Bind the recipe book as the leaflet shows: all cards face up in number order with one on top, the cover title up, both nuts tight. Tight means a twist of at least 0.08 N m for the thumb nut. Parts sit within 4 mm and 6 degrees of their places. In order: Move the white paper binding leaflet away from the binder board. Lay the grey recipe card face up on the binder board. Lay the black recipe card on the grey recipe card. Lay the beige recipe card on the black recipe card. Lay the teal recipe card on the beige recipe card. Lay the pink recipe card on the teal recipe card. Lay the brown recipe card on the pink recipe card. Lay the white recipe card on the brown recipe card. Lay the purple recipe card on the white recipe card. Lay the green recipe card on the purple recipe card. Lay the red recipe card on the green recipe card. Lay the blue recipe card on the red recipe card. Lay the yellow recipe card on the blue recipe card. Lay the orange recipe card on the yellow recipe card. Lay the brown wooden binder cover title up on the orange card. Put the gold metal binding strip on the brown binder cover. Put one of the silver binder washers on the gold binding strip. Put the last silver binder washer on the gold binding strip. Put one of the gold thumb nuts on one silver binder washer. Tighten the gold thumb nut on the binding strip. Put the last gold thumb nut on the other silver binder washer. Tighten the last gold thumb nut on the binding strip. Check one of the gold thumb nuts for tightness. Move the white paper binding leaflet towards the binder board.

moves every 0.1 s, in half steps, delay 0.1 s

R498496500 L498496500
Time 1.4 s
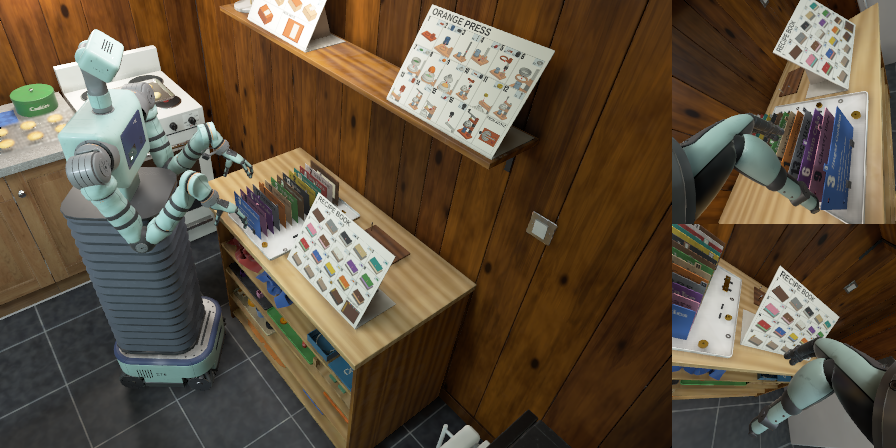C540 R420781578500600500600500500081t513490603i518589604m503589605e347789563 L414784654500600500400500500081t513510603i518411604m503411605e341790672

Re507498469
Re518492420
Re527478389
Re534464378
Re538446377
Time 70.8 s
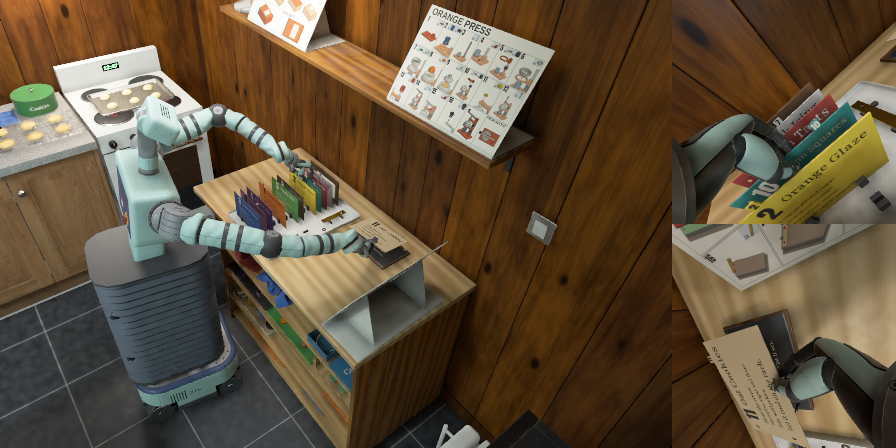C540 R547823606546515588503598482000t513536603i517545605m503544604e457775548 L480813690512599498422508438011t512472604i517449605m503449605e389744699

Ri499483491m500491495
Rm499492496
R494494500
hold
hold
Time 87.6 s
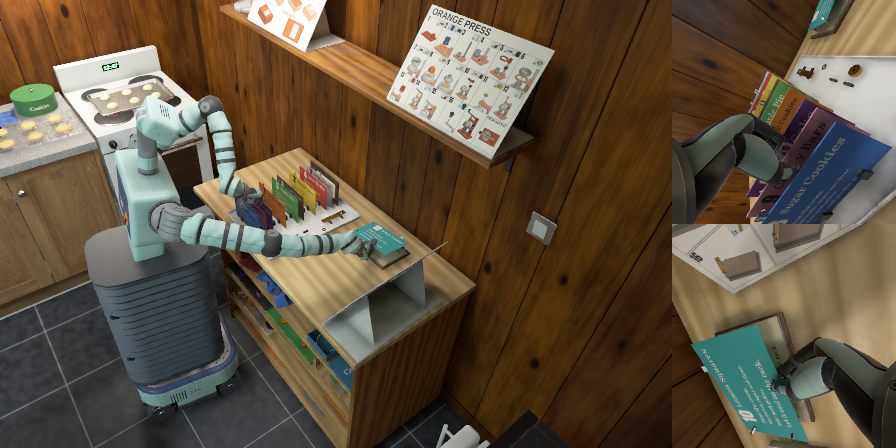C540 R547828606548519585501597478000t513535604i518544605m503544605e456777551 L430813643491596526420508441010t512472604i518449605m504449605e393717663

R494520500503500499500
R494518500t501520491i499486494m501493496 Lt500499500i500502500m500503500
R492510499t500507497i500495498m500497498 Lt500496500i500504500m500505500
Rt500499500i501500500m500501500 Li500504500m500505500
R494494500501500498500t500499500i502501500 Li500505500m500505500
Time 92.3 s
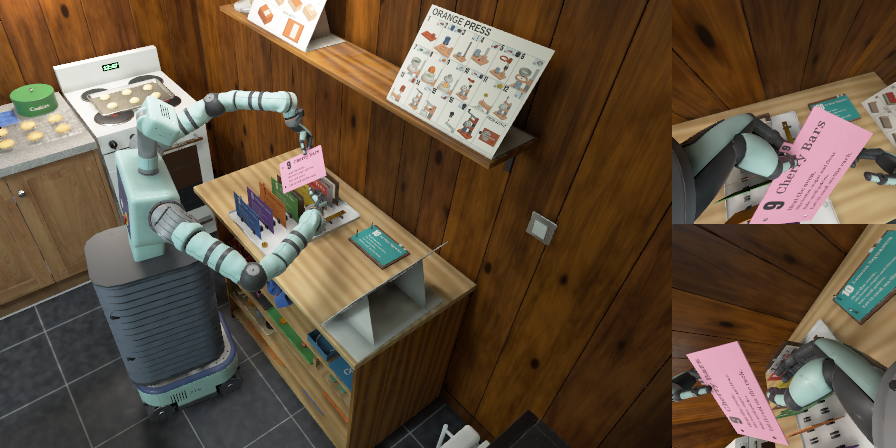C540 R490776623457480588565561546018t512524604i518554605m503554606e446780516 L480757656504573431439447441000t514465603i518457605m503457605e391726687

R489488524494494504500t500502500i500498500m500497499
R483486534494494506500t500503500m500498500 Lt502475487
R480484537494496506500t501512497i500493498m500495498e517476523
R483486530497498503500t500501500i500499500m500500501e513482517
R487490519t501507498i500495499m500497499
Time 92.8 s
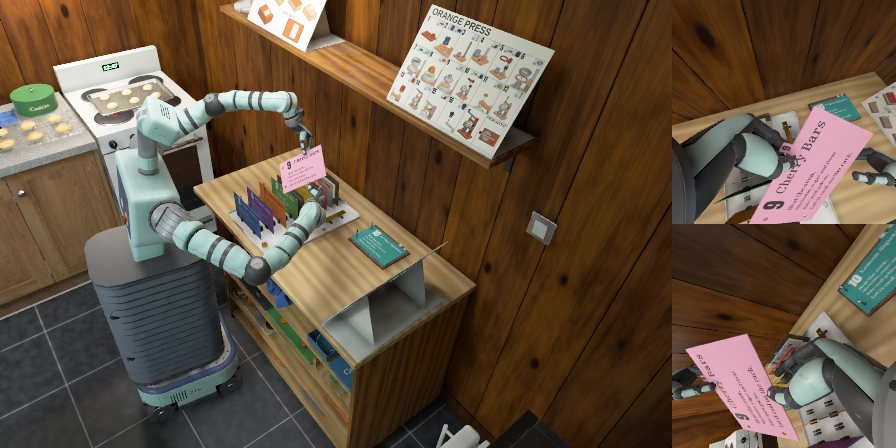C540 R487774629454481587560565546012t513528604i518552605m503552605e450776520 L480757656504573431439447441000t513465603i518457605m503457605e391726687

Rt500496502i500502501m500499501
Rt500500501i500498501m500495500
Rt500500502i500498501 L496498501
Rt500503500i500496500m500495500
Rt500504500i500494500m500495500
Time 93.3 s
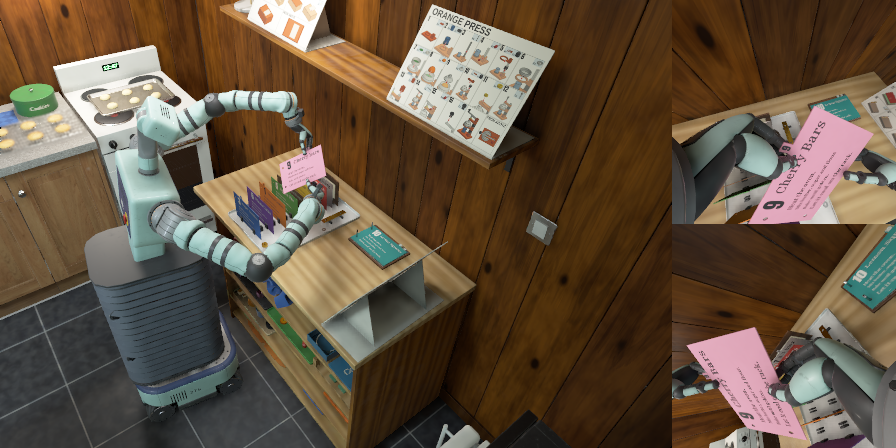C540 R486773632454481587560565546006t513530604i518549606m503548605e450775521 L480757656504573431439448441000t513465603i518457605m503457605e391726687

Rt500505500i500495500m500495500
Ri500495500
Rt501510496i500494497m500497498
Rt502520490i499488493m501494495
Rt504528484i498483490m501491494 Lt501481491i499514493m501507497
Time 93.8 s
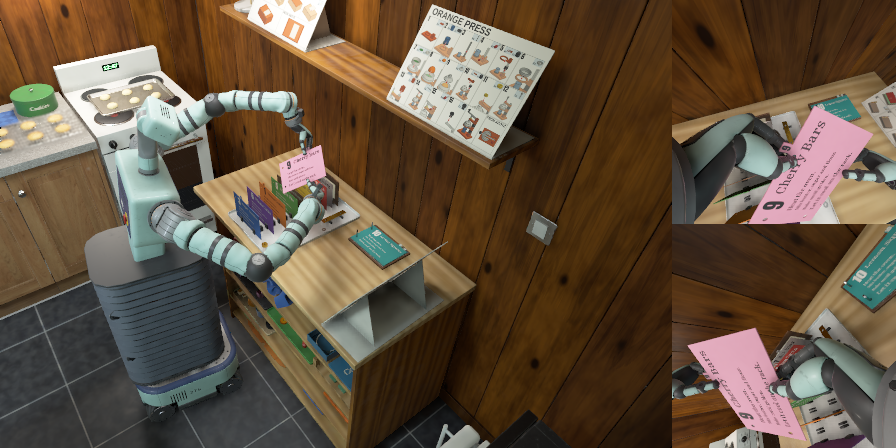C540 R486773632454481587560565546000t513533605i518544606m503544606e450775521 L480758656504573431439447441000t513465603i518457605m503457605e391726687

Ri498484491 Lt500493498i500505498m500502499
Rt503526486i498483491m500490495 Lt500501500i500499500m500499500
Lt500501500i501499500m500499500
Lt500501500i500498500m500498500
Lt500502500i500498500m500498500
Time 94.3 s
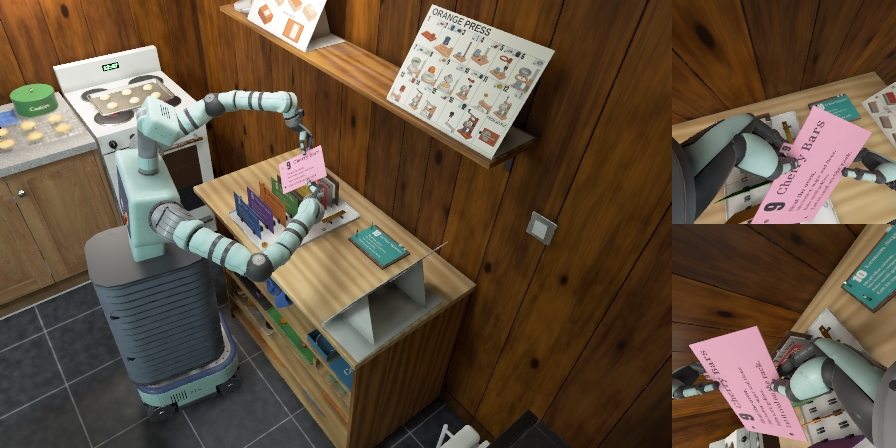C540 R486773632454481587560565546000t513535604i518543605m502543605e450775521 L480758656504573431439447441000t513468604i518455605m503456606e391726687

Lt500505500i500495500m500494500
Lt500505500i500495500m500494500
hold
Lt500501501m501498500
hold
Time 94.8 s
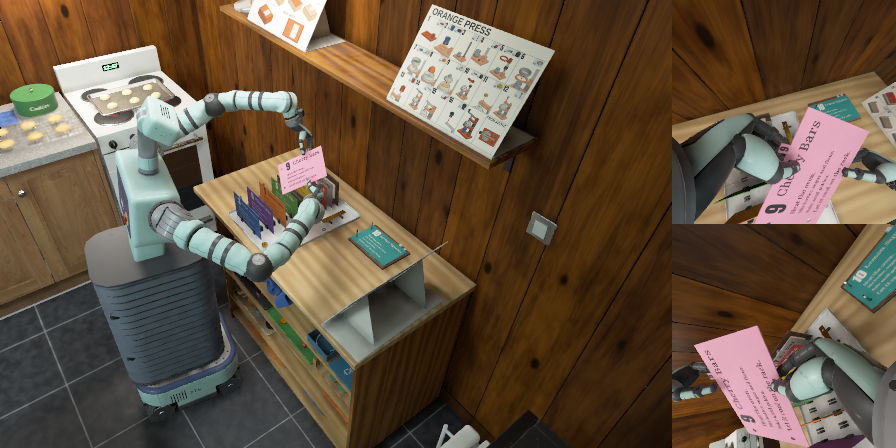C540 R486773632454482587560565546000t513535604i518544605m501543605e450775521 L480757656504573431439447441010t513472604i518450605m503450606e391726687

R499498496 L495492507
R507502488499502502500 L493486512e506510500
R519510477498508506500 L488484521504502499500e504514508
R533518467494514511500 L483490530511504500500i500501500
R553528460491522518500 L474506537522506497500
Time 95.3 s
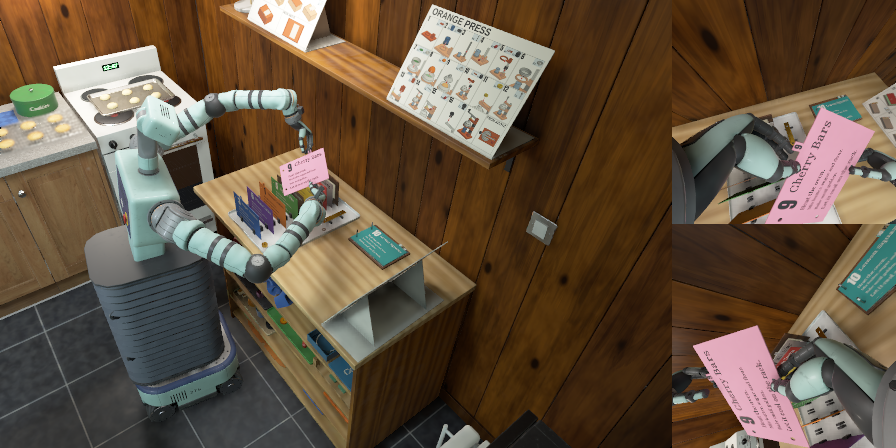C540 R488775629457481588560567544000t513535604i518544605m501543605e450775520 L480755659504574432438448440011t513472605i518449605m504449606e390727688

R568536454489532526500 L463520542534508495500
R576544453487538531500 L454542545544512495500
R583548453484542532500 L446560544553516494500
R587550453483546534500t503526486m503490494 L442570543555516494500
R589550454483546536500 L443574541555514494500
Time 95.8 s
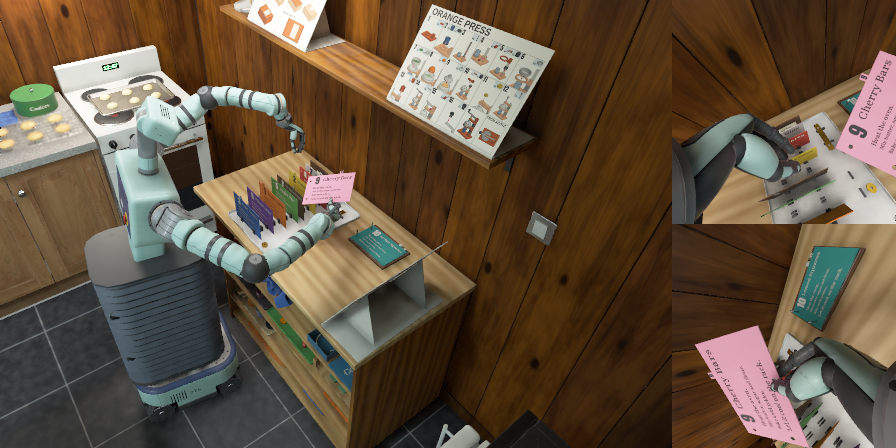C540 R509787617489485598550585518000t513535604i518544605m501543605e449771517 L470765671503592462430474433010t513472605i518450605m504449606e381724699

R589548454483546536500 L449578535551514495500
R588548455483546534500 L457580529542512496500
R584550462482544532500 L469582521530508498500
R576550472483540530500 L478582513520506499500
R560552488487534525500 L488574509509502499500
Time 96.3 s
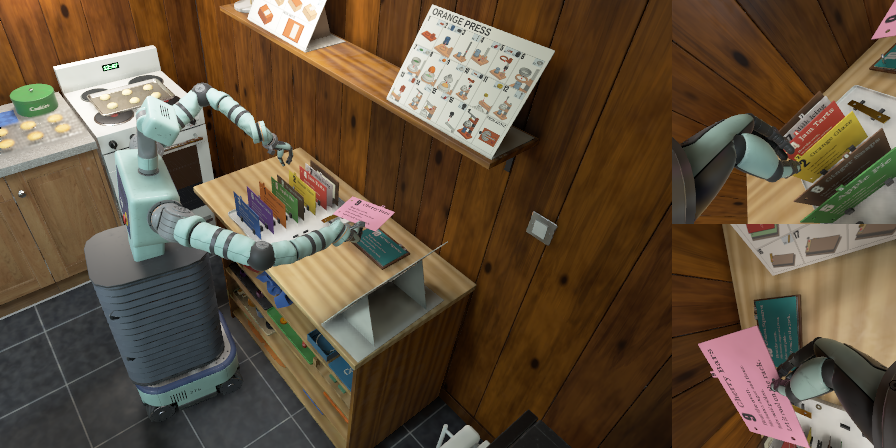C540 R533801605529501596524597492000t513535604i518544605m501543604e454766526 L458786681505600501423505437010t513472605i518450605m504449606e376726706

R542554502489524517500 L495562502
R522550514494514511500 L496544501502500501500e518522496
R505544521497508503500 L496526501
R497530520 L496510499
R495518515500502500500 L496500499
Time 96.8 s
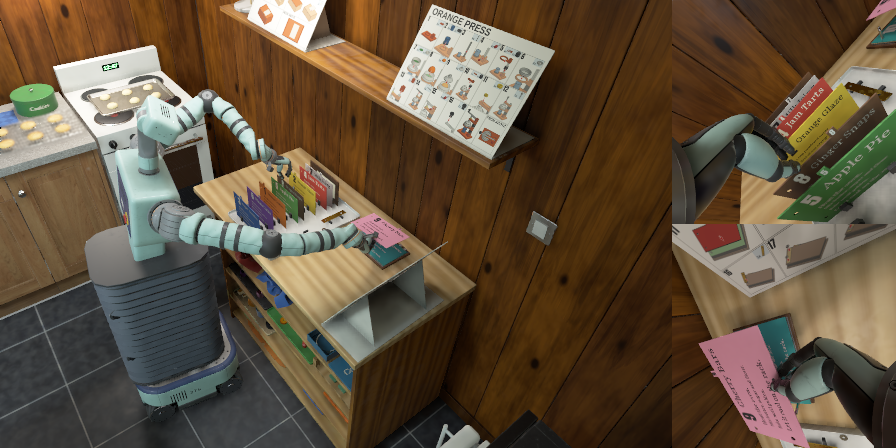C540 R547818604548516586503598480000t513535604i518544605m502543604e457771544 L457804683506600508422509439010t513472605i518450605m504449606e380732706

R495508509
Rt502526487
hold
hold
hold
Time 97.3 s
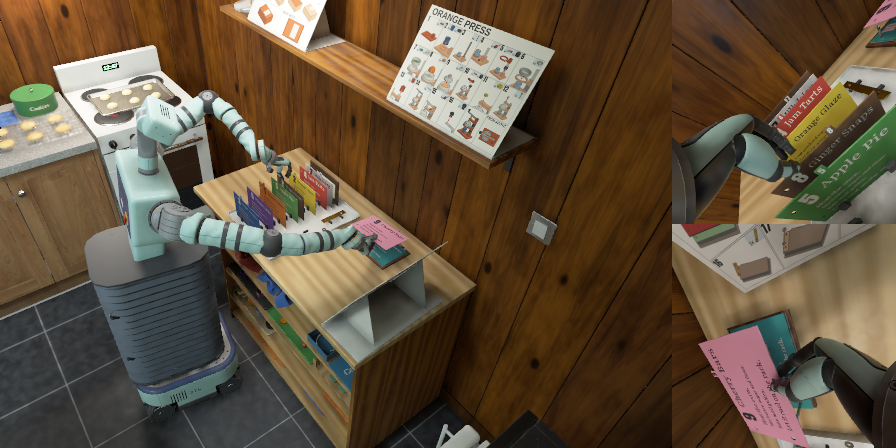C540 R547821606548516586503598480000t513535604i518544605m502543604e457774547 L457804682506600508422509439010t513472605i518450605m504449606e380733706

hold
hold
R494492500 L499498502
Rt501526486m503490494
hold
hold
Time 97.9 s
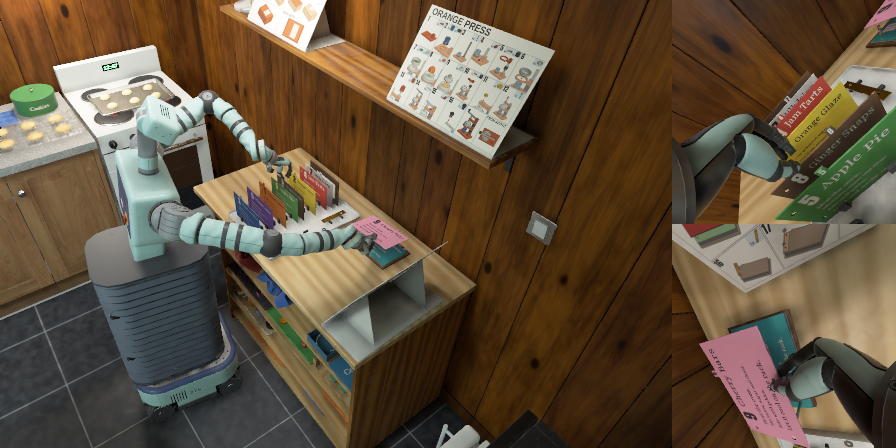C540 R547821606548516586503598480000t513535604i518544605m501542604e457773546 L457804683506600508422509438010t513472605i518450605m504449606e380733706

R496502499499500496500 L497506501
R494508498500502494500 L499516502498502499500
R494514498499502491500 L499526502
R494518498499502491500 L499530502
R494520498 L498526499
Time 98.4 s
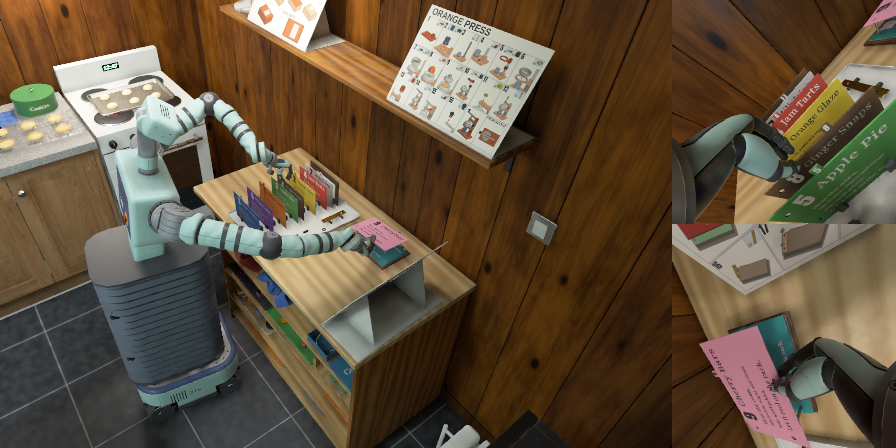C540 R547823606550515586507598479000t513535604i518544605m501542604e457775545 L457808683506600507421509439010t513472605i518450605m504449606e381736707

R494516498501500498500 L498516499
R496510501 L497506501
R496506501
hold
hold
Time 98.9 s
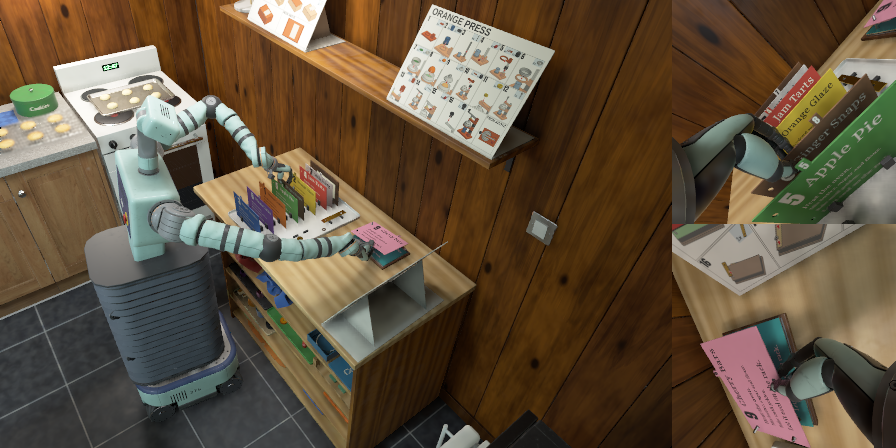C540 R547828606550514585509597479000t513535604i518544605m501542604e456778546 L458813683506600507421509439010t513472605i518450605m504449606e382738707

hold
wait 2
R494506500501500498500
R494516500501502496500m503489494
R495520502503502497500
R496520501503500497500t500521490i499486493m502491495 Lt500496500i500503500m500504500
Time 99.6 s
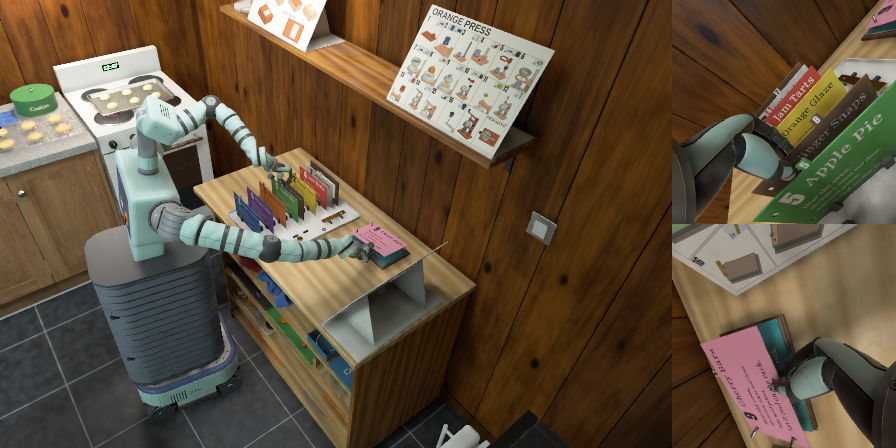C540 R547831606551512585510597480000t513535604i518544605m502542604e456780547 L458813683506600507421509439010t513472605i518450605m504449606e382738707

R494510500t500507497i500495498m500497498 Lt500493500i500506500m500506500
Rt500499500i500501500m499500500
Rt500499500i501501500m500502500 Lt500493499i500506499m500506499
Rt500499500i500502500m499503500 Lt500493497i500505498m500503498
Rt500498500i500502500m499503500 Lt502482492i499511495m500506497
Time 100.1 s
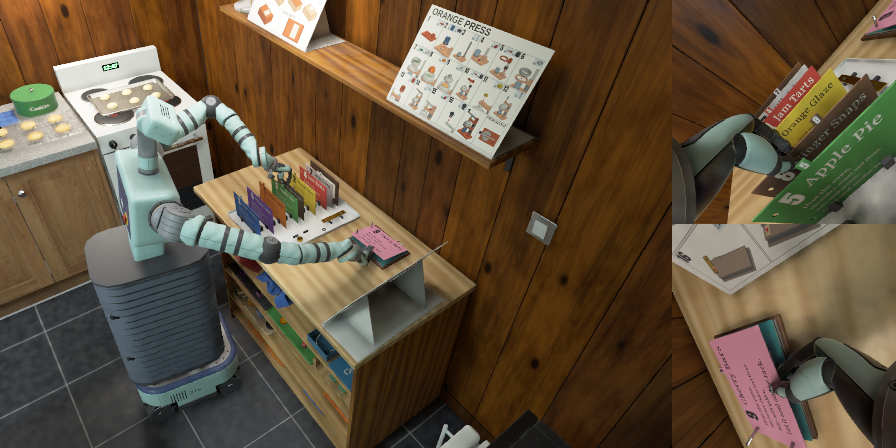C540 R547834606551511585511598481000t513532604i517546605m501543604e455783548 L458813683506600507421509439000t513467605i518455606m504455606e382738707

Rt500497500i500503500m499505500 Lt503473486i498517492m500509495
Rm499505500 Lt504472485i498518491m501509495
Rm499505501 Lm501510495
R496496501m499504501
R494496498
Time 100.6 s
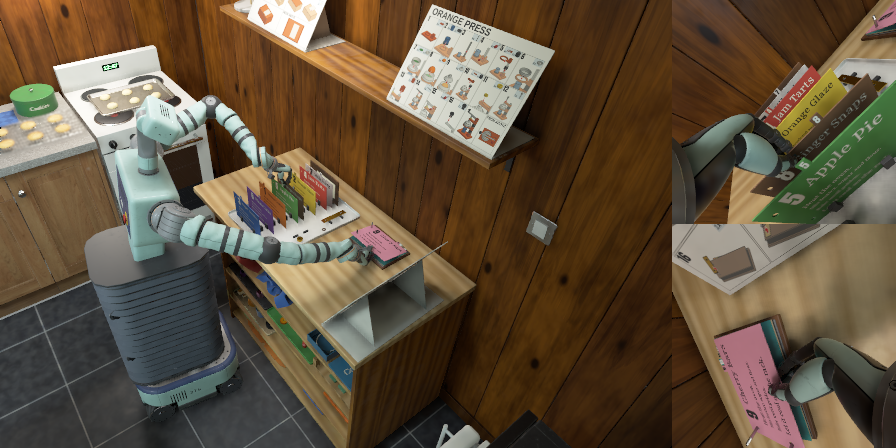C540 R547834606551511585511598481006t513530604i517549605m500547604e455783548 L458813683506600507421509439000t513465604i519456605m504456605e382739707

R487496489 L498490499
R482496479m500503501 L498480499
R483490477m500501501e501486467 L496460499
R485482482t500497500i500502500m500504500 L496442501
R485464484t500495500i500505500m502505500 L496420501
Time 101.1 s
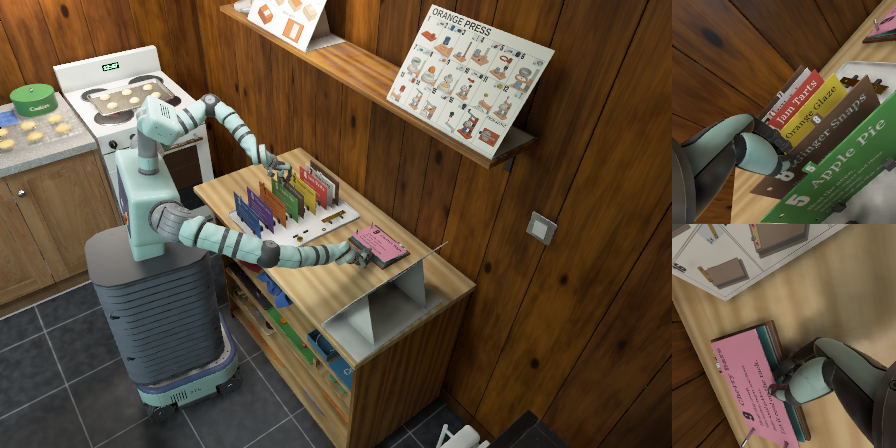C540 R545834602551511585511598481008t513529604i517550605m500550605e455781541 L458809683506600507421509439000t513465604i518456605m503456605e381736707

R481446482501498498500 L497400503
R471426487502494494500m502502501 L497386501e476442489
R463412497504488489500m502501501 L498380499e478444486
R449410511507476481500t500499500 L499392496494498500500
R435410527510466474500m501500500 L503410491483494500500
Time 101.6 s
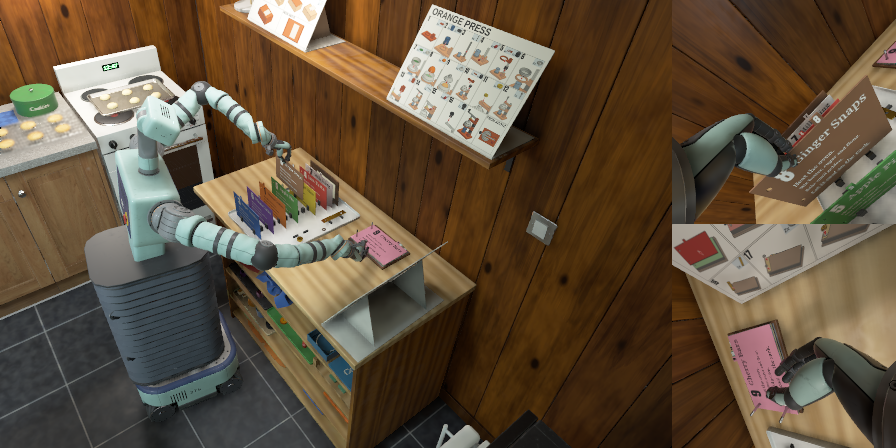C540 R539819599548507587516597483017t513525604i517554605m502555605e454769527 L458782683506600507421509439000t513465604i519456605m503456605e374722705

R422418540512458468500 L508436484473492499500
R413424547514452462500 L513460477465490498500
R410426550514450461500 L515480471456486499500
R410426550515450459500 L516492468452484498500i497518490
R410426550517450459500 L517496466450484497500
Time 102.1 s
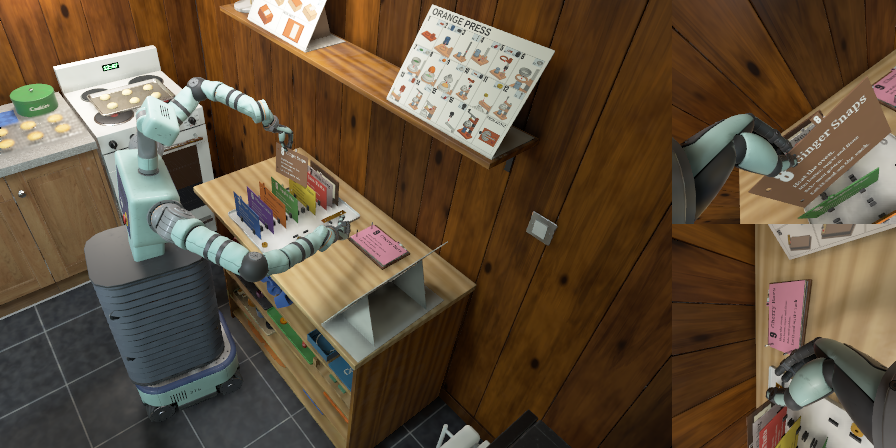C540 R517797609511488599547588505018t513524604i517555605m503555605e448769514 L461767676507598479427491432000t513465604i519456605m503456605e373719704

R410428548517452459500 L517498466448484496500
R420434545516456463500 L517498466448486496500
R433444539513462471500 L517498466450486497500
R450458527510472478500 L513500469455486496500
R469472516507482486500 L511500474461488496500
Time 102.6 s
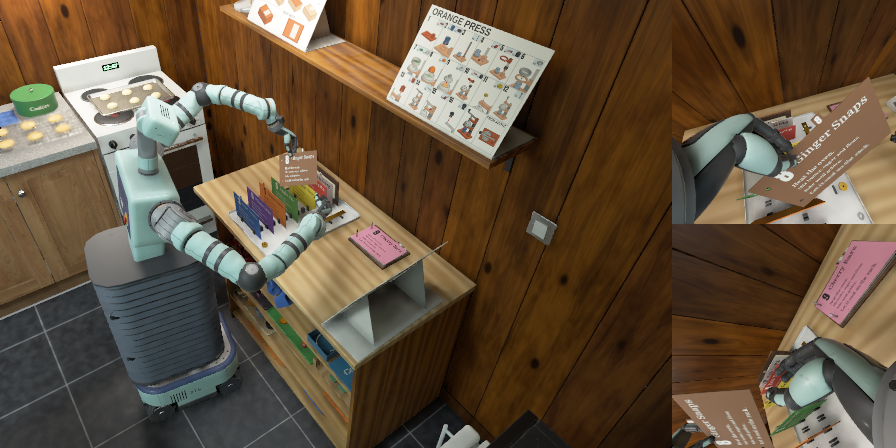C540 R494780621466480592565566538018t513524604i517555605m503555605e446779514 L467766665515577438436460434000t513465604i519456605m503456605e376726706

R484484509 L507498481471492498500
R492492504 L502498488481494500500
hold
L496496499
L496496499499500497500
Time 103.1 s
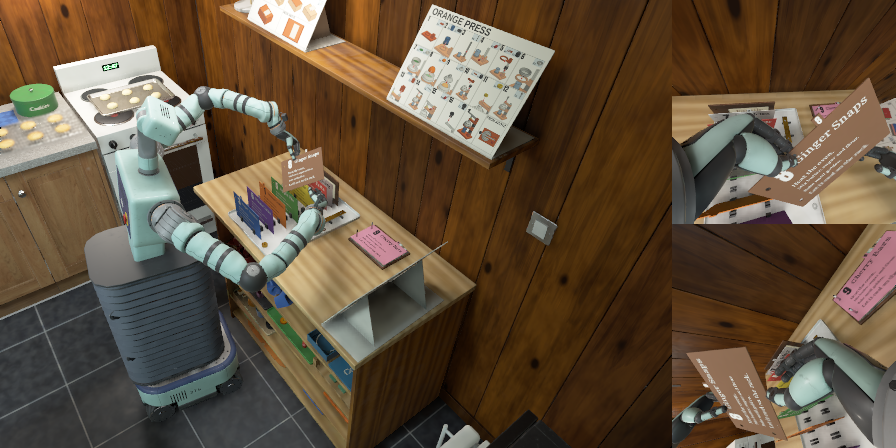C540 R489776623457480588565561546018t513524604i517555605m503555605e446781516 L470766660521561424441446440000t513465604i519456605m503456605e376730708

hold
hold
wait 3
R497498501
hold
hold
